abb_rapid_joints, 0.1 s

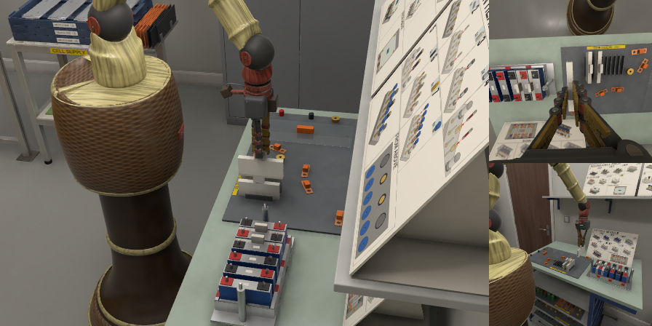R joints 32 15 32 93 1 41 -29, 501 -289 235, -1 1 -100, 6 100 1, 9. Torso joints 407. Base. Camera 706 -1544 1136, -16 79 -59, 99 16 -4
MoveAbsJ [31.9,14.6,31.7,92.7,0.7,41.5,-28.8], vmax, fine, tool0;
g_MoveTo 8.9;
Set_torso [407.3];
Set_base [0.0,0.0,0.0];

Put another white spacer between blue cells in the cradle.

MoveAbsJ [37.4,20.0,29.6,86.2,-0.2,44.2,-33.7], vmax, fine, tool0;
g_MoveTo 0.1;
Set_base [-0.1,0.0,0.0];
